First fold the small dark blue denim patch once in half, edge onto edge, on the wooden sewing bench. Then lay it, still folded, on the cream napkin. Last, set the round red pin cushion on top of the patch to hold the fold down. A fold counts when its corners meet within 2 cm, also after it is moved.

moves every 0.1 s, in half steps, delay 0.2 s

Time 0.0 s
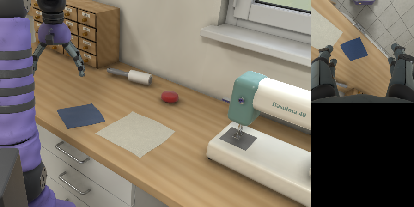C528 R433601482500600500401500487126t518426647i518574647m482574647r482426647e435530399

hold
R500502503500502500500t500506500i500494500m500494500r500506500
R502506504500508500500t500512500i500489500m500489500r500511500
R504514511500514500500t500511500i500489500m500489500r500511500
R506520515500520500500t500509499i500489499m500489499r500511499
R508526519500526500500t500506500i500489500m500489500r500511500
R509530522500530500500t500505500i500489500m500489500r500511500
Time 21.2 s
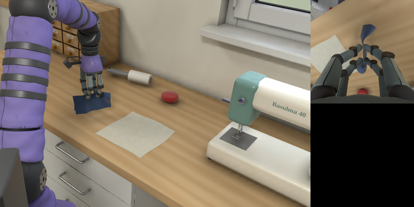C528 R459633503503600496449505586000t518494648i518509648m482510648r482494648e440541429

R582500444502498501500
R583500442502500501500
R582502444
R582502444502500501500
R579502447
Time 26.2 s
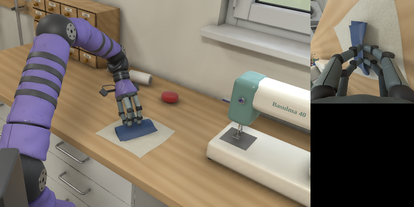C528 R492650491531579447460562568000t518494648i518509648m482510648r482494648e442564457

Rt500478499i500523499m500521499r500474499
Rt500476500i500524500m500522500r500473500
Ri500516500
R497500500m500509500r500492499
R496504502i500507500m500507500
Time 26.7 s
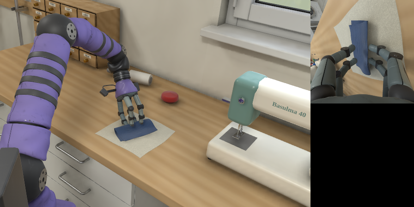C528 R493650490531579447461562568040t518471647i518527646m482527646r482472647e442564457

R496504502i500508501m500508501
Ri500508501m500508501
R496502502i500509501m500509501
R495492506i500510501m500510501
R492482511
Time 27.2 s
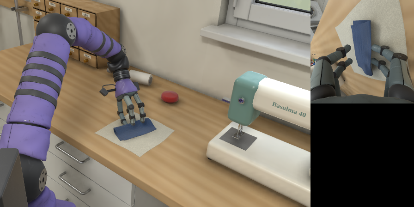C528 R493650491531579447460562568046t518467647i518529646m482529646r482467646e442564456

R493476510503500502500i500506501m500506501
R495474506508500506500i500498500m500498500
R500476503514500508500i500495500m500495500
R501480498520500513500e505464466
R502476494526500515500
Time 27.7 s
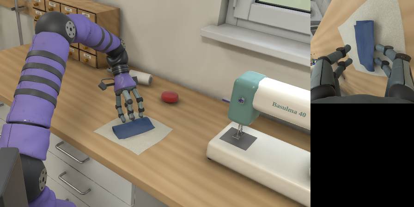C528 R491645494529582450458558570054t518467647i518537647m482537647r482467646e442560453

R502476497530500517500
R505476496530500520500
R505476496528500519500
R505476496530500517500
R502478497530500517500
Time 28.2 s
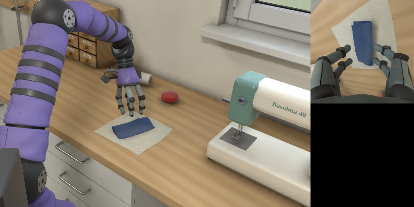C528 R491639493515595474451531582051t518467647i518534647m482534647r482467646e446548440

R502480494525500516500
R502484494520500513500
R501488496514500508500
R497492500508500506500
R498498503505500504500
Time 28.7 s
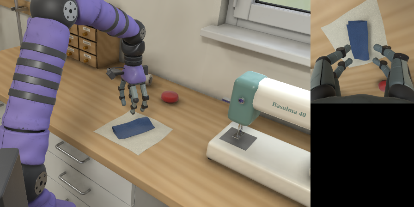C528 R492634493502600497449504586051t518467647i518534647m482534647r482467646e450541428

hold
hold
R506498512501496498500t500497500i500502500m500502500r500498500
R517498525502492497500t500492500i500508500m500507500r500492500
R529500541506486495500t500487500i500513500m500513500r500487500
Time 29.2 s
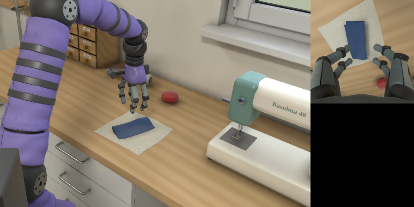C528 R491633493500600500449500586051t518467647i518534647m482534647r482467646e450541428

R540502557509482492500t500484500i500517500m500517500r500483500
R549500571510478490500t500485500i500515500m500516500r500484500
R556500582511474488500
R558502586513474490500r500495500
R558502586513474490500
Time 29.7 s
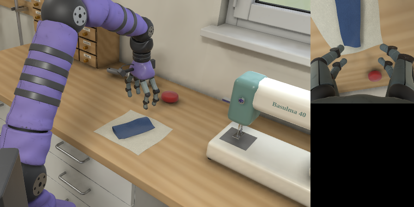C528 R502633509507600507435499576089t518447647i518552647m482552647r482448647e456549438

R558500586514472488500
R556500582514474488500
R548498570513478490500
R540498557510482490500
R529500544508486493500
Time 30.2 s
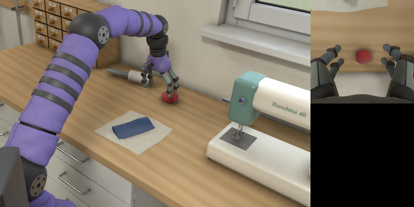C528 R518634533513597521418499557094t518445647i518554647m482555647r482445647e467564450

R522500531505490496500
R514498515
hold
hold
hold
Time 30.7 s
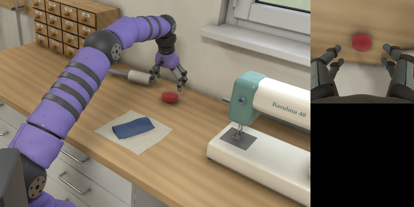C528 R524634542515595527413500549094t518445647i518554647m482555647r482445647e472572454

hold
R498500499
R500506500
R504518501
R506536509
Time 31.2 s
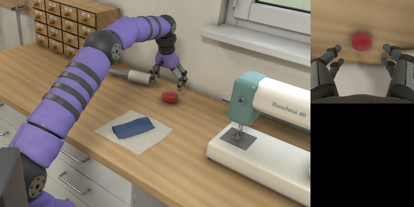C528 R524634542515595527413500549094t518445647i518554647m482555647r482445647e472572454

R504550515
R505552516
R506550515
R506542512
R506530509
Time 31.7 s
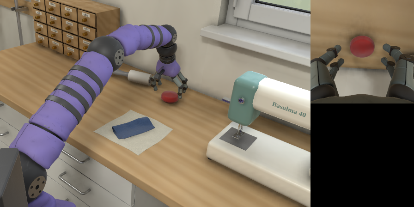C528 R526645545515595527413500549094t518445647i518554647m482555647r482445647e474579457

R505518504
hold
hold
hold
R500498497
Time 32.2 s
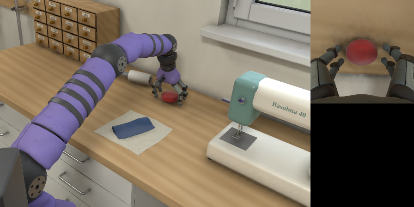C528 R527652547515595527413500549094t518445647i518554647m482555647r482445647e475582459

R501500498t500507500i500495500m500496500r500505500
R503500500t500512500i500490500m500490500r500511500
R504500498t500512500i500489500m500489500r500512500
R503498500i500489500m500489500r500512500
Ri500489500m500489500r500511500
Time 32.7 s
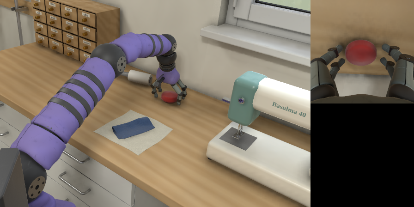C528 R527652546515595527413500549079t518453647i518548647m482549647r482452647e475582459

R500500500t500503500i500495500m500490500r500505500
Rt500505500i500495500m500495500r500505500
Ri500496500m500496500
Rt500505500
R497498500t500502499i500497499m500496499r500503499
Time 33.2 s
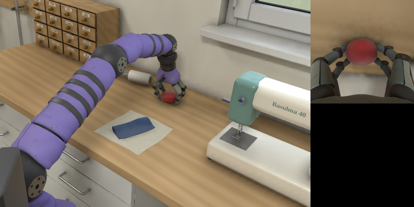C528 R527652546515595527413500549062t518460647i518539647m482537647r482463647e475583459

R494500501t500506498i500491498m500491498r500509498
R496498502t500510498i500486497m500485497r500514497
Rt500511498i500485497m500485497r500515497
Rt500509499r500512498
Ri500492499m500492499r500508499
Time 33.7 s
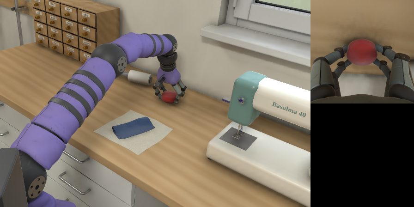C528 R527651546515595527413500549050t518466646i518532646m482529646r482470645e475582459

Rt500504500i500495500m500495500r500505500
R501500498t500503500i500497500m500497500r500503500
R502492497t500502500i500498500m500498500r500502500
R501478498t500502500i500498500m500499500r500502500
R498464493t500501500i500498500r500502500
R490454483i500498500r500502500
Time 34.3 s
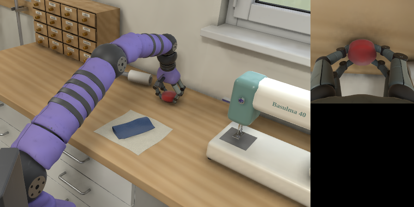C528 R527650546515595527413500549047t518468646i518531646m482528646r482471646e475582459

R486456475m500498500r500502500
R485470476r500502500
R490486483t500502500
R496494492i500497500
R498496496
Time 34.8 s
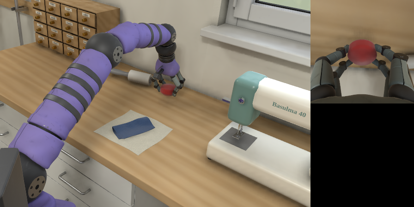C528 R524641542515595527413500549049t518467647i518532647m482530647r482470647e472571454

R500498497r500502500
hold
Rm500498499
R500500493
R492498481
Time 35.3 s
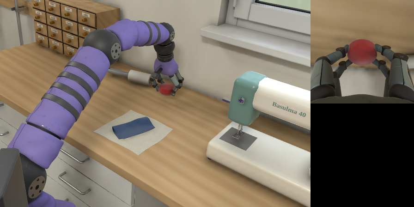C528 R523640541515595527413500549051t518466647i518533647m482530647r482469647e472571453

R479496465
R468496446
R460496430e460428450
R454496418
R446496412
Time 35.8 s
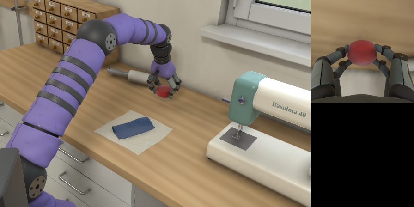C528 R518640531515595527413500549051t518466647i518533647m482531647r482469647e465557445

R446496408
R446496408
R448496406
R451496409
R450500416
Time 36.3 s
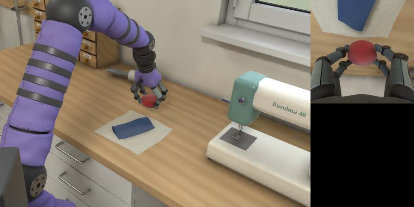C528 R504639507515595527413500549051t518466647i518533647m482531647r482469647e454540425

R459514435
R474534461
R488544483
R496540495
R501530498
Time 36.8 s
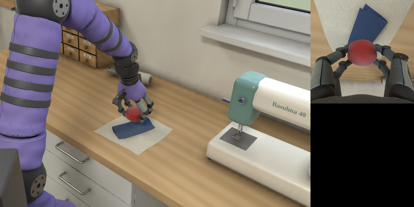C528 R494644490515595527413500549051t518466647i518533647m482531647r482469647e450535415

R503522500
R501514498
R501506498
hold
hold
